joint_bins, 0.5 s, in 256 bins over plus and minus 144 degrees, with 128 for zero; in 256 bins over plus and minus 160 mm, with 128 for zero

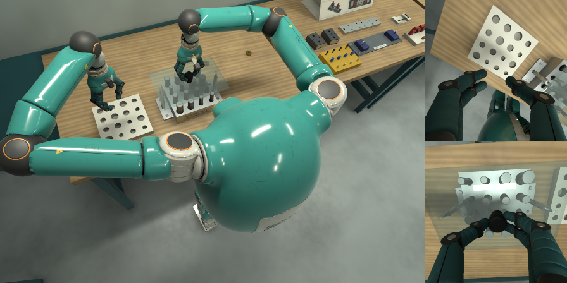R joints 98 27 -65 93 94 -97 -3, 395 48 1029, 0 1 -100, 0 100 1, 22, tips 0 -19 145, 12 20 146, -12 20 146. L joints 78 96 -56 119 -73 94 -16, 356 349 1067, 0 0 -100, 49 -87 0, 32, tips 0 25 146, 12 -24 146, -12 -24 147. Torso joints 486. Base. Camera -211 302 1771, 37 -26 -89, -43 -90 8

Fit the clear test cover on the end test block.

127 128 127 128 127 129 128 14 128 128 128 128 128 128 128 128 128 128 128 128 128 128 128 128 65 128 128 128 128 128 128 128 128 128 128 128 128 128
